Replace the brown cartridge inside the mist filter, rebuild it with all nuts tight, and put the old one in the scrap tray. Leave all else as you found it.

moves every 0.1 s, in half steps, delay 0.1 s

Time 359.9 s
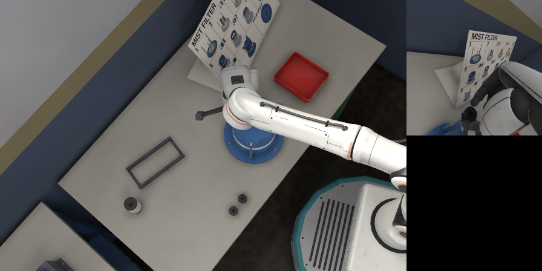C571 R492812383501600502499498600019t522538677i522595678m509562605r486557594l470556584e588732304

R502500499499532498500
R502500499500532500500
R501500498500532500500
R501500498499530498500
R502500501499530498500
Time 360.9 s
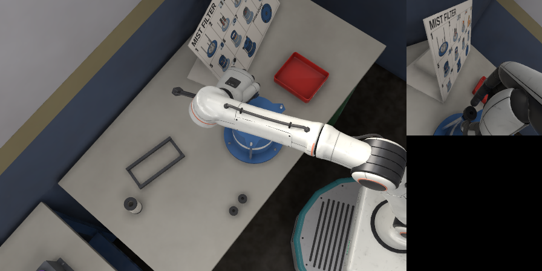C571 R492811383502600501556498583019t522538677i522595678m509562605r486557594l470556584e570743310

hold
hold
hold
hold
R504498501
hold
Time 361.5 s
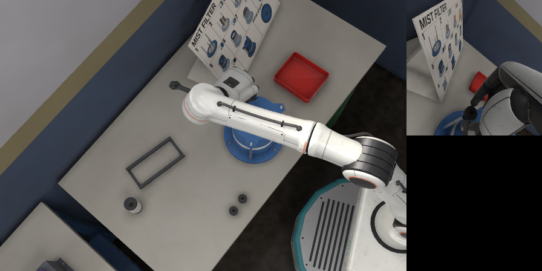C571 R492812383502600500561499579019t522538677i522595678m509562605r486557594l470556584e569744311

hold
hold
Rt500504500i500495500
Rt500506500i500494500
Ri500494500
Rt499505500i500494500
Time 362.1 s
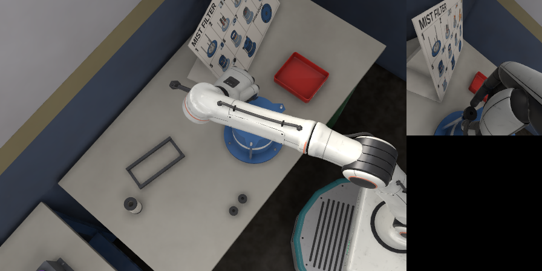C571 R492812383502600500561499579013t522542677i522591678m509562605r486557594l470556584e569744311

Rt500501499i500498499
R502500499t500505498i501494498m500500499r500500499l500500499
Rt500508497i501491497m500500495r500500496l500500496
Rt500510497i501490497l501500496
Rm500500495r500500496l501501496
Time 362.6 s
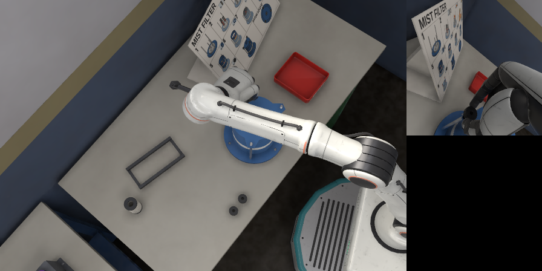C571 R492812383502600500561499579011t522543676i522589678m509562602r486557591l470556582e569744311

Rm500500495r500500496l501501496
Rr500501496
Rm500500496r500501496l500501497
Rm500500496r500501496l500501497
hold
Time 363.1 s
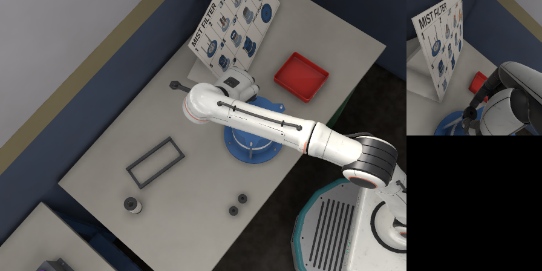C571 R492812383502600500561499579011t522544676i522589678m509562596r486558585l470557577e569744311

Rm500500496r500501496l500501497
Rm500501496l500501497
hold
Rm500501498r499502499l500501499
hold
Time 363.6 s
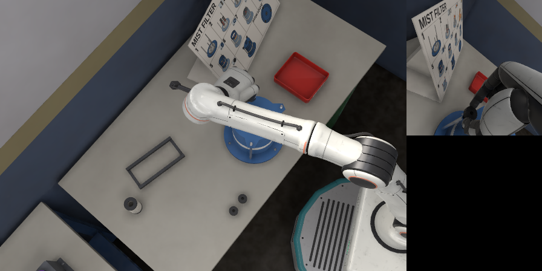C571 R492812383502600500561499579011t522544676i522589678m510564590r486560580l469560572e569744311

hold
Rr500502499
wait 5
R502498499500496500500
R502498499500484500500
R502496499500474500500
R502496499502470501500
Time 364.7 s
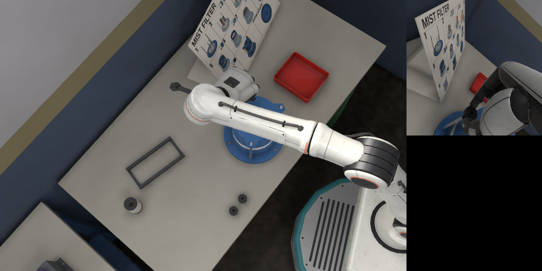C571 R492812383503600500555498584011t522544676i522589678m510564590r486561580l469560572e572742309

R502498499502468501500
R502496501499468502500
R502496501499470502500
R502496501502470501500
R502496499502468501500
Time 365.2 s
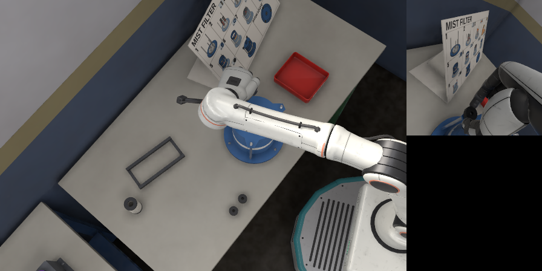C571 R492812383503600501528498596011t521544676i522589678m510564589r486561580l469560572e581736306

R502496499499466502500
R502496501499466502500
R502496501501466502500
R502496499501468502500
R502496499501466502500
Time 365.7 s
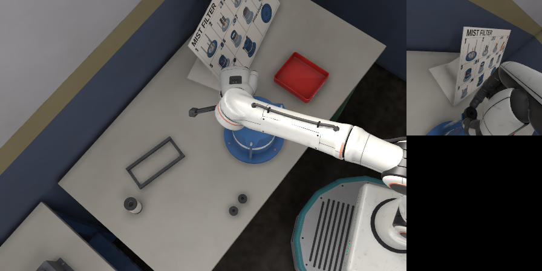C571 R492812383502600502496498600011t521543676i522589678m510563589r486561580l469560572e590732303

R502496501499466502500
R502494499499466502500
R502496499499466502500
R502496499501466502500
R502496501501466502500
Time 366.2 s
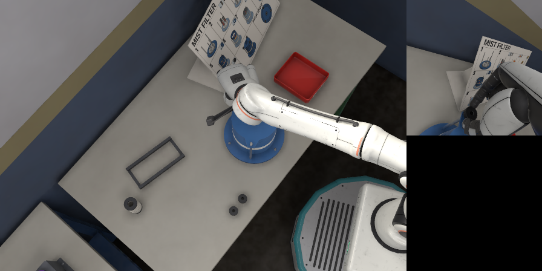C571 R492812383502600502464499593011t521543676i522589678m510563589r486561580l469560572e597729301

R502496499499466502500
R502496499499466502500
R502496501499466502500
R502496501499470502500t501510498
R502496499499474502500
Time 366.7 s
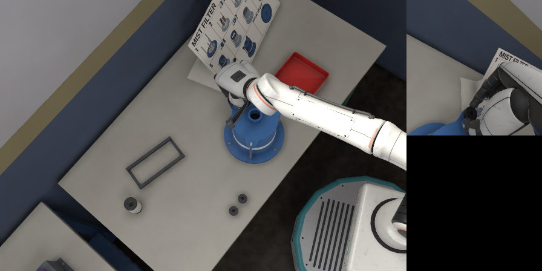C571 R492812382501600503436498577012t521543676i522588678m510563589r486561580l469560572e601728301

R502496499499476502500
R502496501499476502500
R502496501499476502500
R502496501499476502500
R502498499499476502500
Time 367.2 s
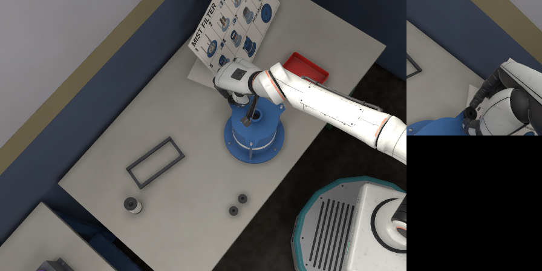C571 R492812382500600503419498559012t522543676i522588678m510563589r486561580l469560572e602728302

R502498499500476500500
R502496499500476500500
R502498499498470501500
R502498501498460501500
R502498501498456499500
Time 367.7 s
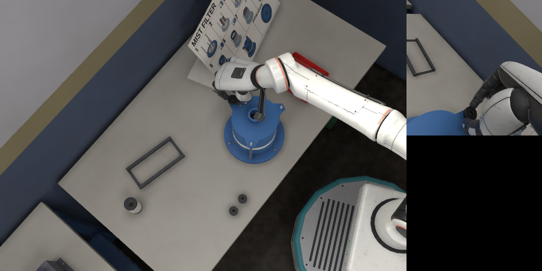C571 R492812382499600503407498536011t522544676i522589678m510563589r486561580l469560572e600729306

R502498499500454500500
R502496499499454502500
R502498499498456501500
R502498501496462501500
R501498498498466499500
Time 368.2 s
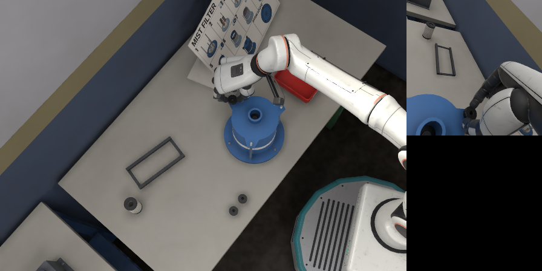C571 R493811382497600503400498494011t522543676i522589678m510563589r486561580l469560572e595733314

R502500499498466499500
R502500499498466499500
R502500499498466499500
R502498499498466499500
R502500499499468498500
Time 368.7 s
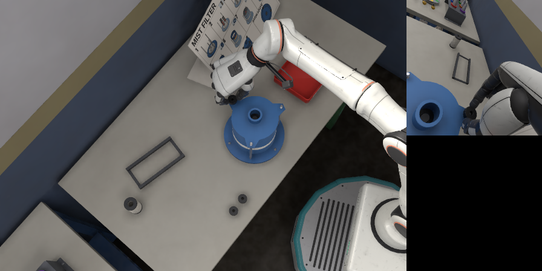C571 R493811382496600502408497462011t522543676i522589678m510563589r486561580l469560572e590737322

R502500499499468498500
R503500497498470499500
R502500499498470499500
R502500499499470498500
R503500497499470498500
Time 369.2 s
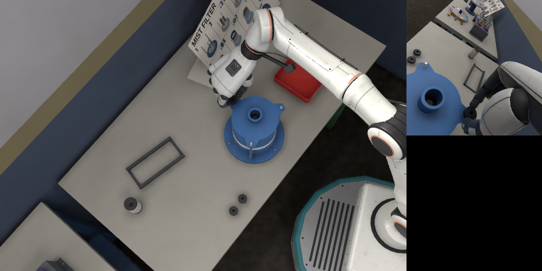C571 R493811382495600502423497436011t522543676i522589678m510563589r486561580l469560572e584744330

R503500497499470498500
R502500499499472498500
R502500499499484498500
hold
hold
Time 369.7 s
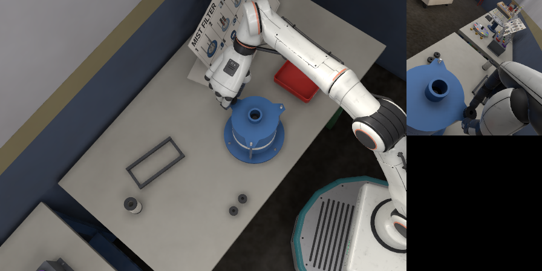C571 R493812383495600501439498421011t522544676i522589678m510563589r486561580l469560572e579749334

R502498499500500500500
hold
R502496499
hold
hold
R502494499
hold
R502498499
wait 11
R501498498
hold
hold
hold
hold
Rt500506499i501493499
Rt500502500i500498500
Rt500499500i500501500
Rt500499500i500501500
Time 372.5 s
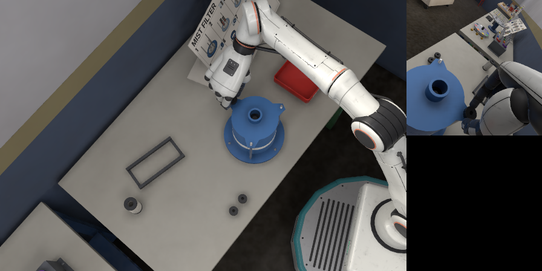C571 R493811383496600501439498421014t522542677i522590678m510563589r486561580l469560572e579749334

Rt500498499i500502499
Rt500498500i500502500
Rt500497500i500503500
Rm500500503r500499502l500499502
Rm500500506r500496505l501497504
Ri500501500m500499506r500497509l501497508
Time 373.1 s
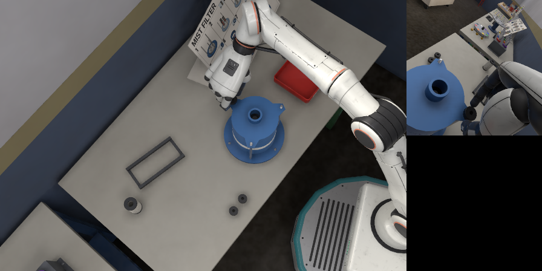C571 R493811383496600501439498421018t522539676i522594678m510563592r486560582l469558574e579749334

Rt499499500m499499510r500500506l500499505
Rr500499504l500499503
Rm499501505r500500503l500500502
Rm500500503
Rm500500503r500500503l501500502
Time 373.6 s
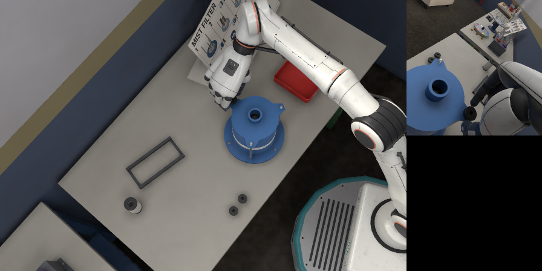C571 R493811383496600501439498421019t521538676i522595678m509562602r486558590l469556581e579749334

Rr500500503l501500502
Rm500500502l500500502
Rr500499502l500500502
Rm500500501l500499502
hold
R502498499500504500500
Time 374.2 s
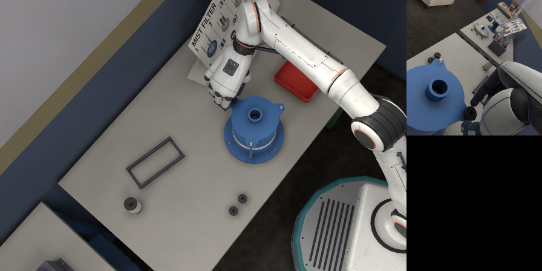C571 R493811383496600501439498421019t521538676i522595678m509562605r486557594l470555584e579749334

R502498499500514500500
R502498499500524500500
R502498499500530500500
R502498499502530501500
R502498499501530502500
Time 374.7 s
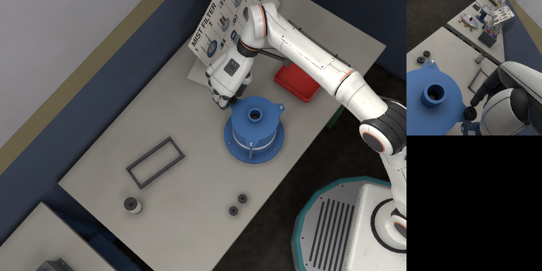C571 R493812383497600501423498436019t521538676i522595678m509562605r486557594l470555585e584744329

R503498497501532502500
R502498499502532501500
R501496498502532501500
R501496498501532502500
R503496497501534502500
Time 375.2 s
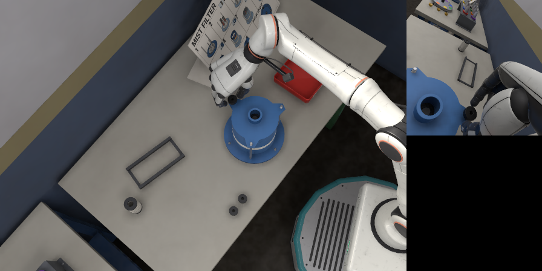C571 R493811382497600502408498462019t521538676i522595678m509562605r486557594l470555585e590737322

R503498497502534501500
R503498497502534501500
R502498499502536501500
R502496499501536502500
R501498498502538501500
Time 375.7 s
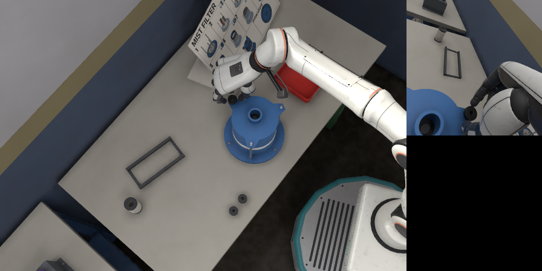C571 R493812382498600502400498495019t521538676i522595678m509562605r486557594l470555585e596732313

R503498497502538501500
R501498496502538501500
R502496499502540501500
R502498499502542501500
R501498498502542499500
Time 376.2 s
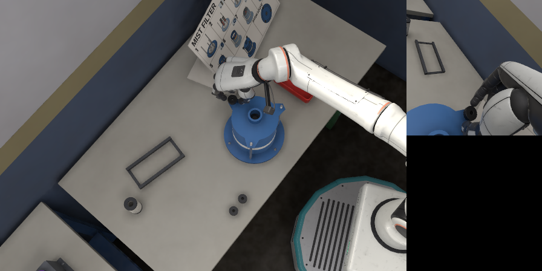C571 R493812382499600503406498533019t521538676i522595678m509562605r486557594l470555585e601729306

R501498498502536499500
R501498498502530501500
R501498498502526501500
R502498499502524499500
R502498499502522499500
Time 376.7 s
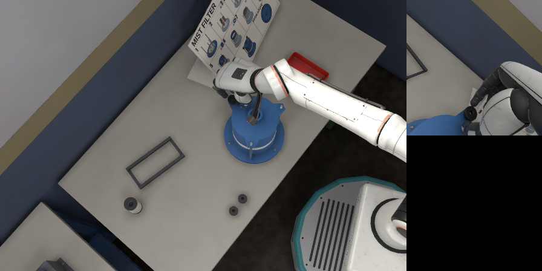C571 R492812382500600503420498559019t521538676i522595678m509562605r486557594l470555585e602728302

R500498500501522498500
R500498500501524498500
R501498498501524498500
R502498499502526501500
R501498498502528501500
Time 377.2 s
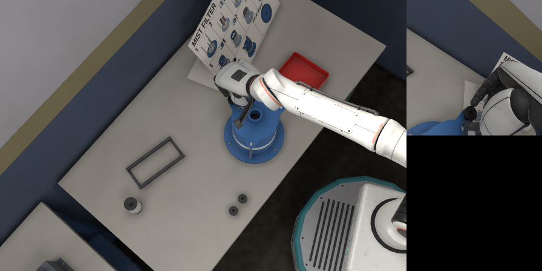C571 R492811382500600503436498577019t521538676i522595678m509562605r486557594l470555585e601728301

R501500498501530498500
R500500500501530498500
R502500501501530498500
R501498498501530498500
R501498498501532498500
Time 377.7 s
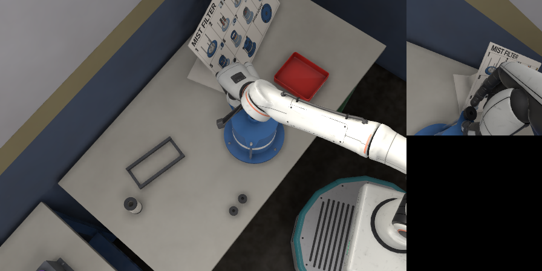C571 R492811383501600503460498592019t521538676i522595678m509562605r486557594l470555585e597729301

R500500500500534500500
R502500501500536500500
R502498499499536498500
R501500498499534498500
R500500500501532498500
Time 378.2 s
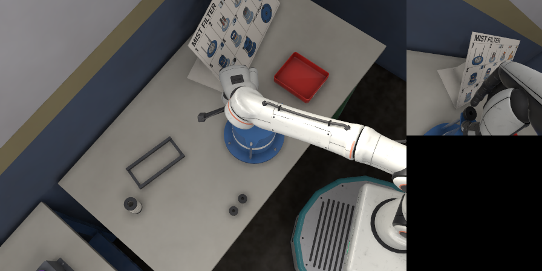C571 R492811383502600502493498600019t521538676i522595678m509562605r486557594l470555585e590731303

R501500498501532498500
R502500499499532498500
R502500499499532498500
R502500499498532499500
R501500498498532499500
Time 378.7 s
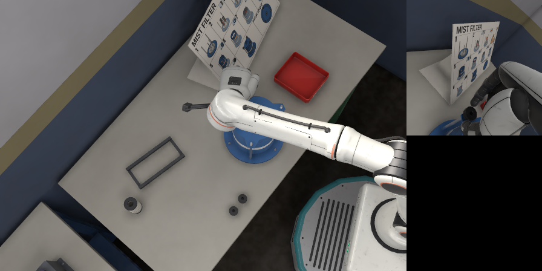C571 R492811383502600502524498597019t521538676i522595678m509562605r486557594l470555585e581735306

R502500501499532498500
R502500501499530498500
R502500501498530499500
R502500499498530499500
R502500499499530498500
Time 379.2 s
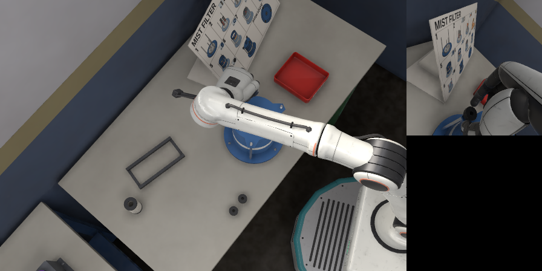C571 R492811383503600500552498586019t521538676i522595678m509562605r486557594l470555585e572741309

R502500501499524498500
R502502501498512499500
R502500499
hold
hold
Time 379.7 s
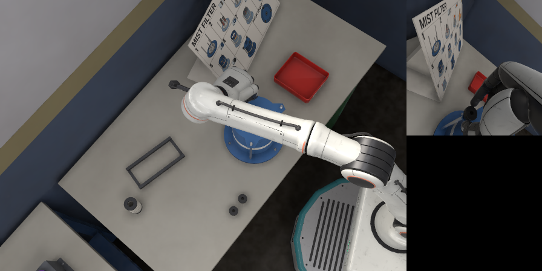C571 R492811383503600499561499579019t521538676i522595678m509562605r486557594l470555585e568745311

hold
R504498501
hold
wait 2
Rt500504500i500496500
Rt500505500i500495500
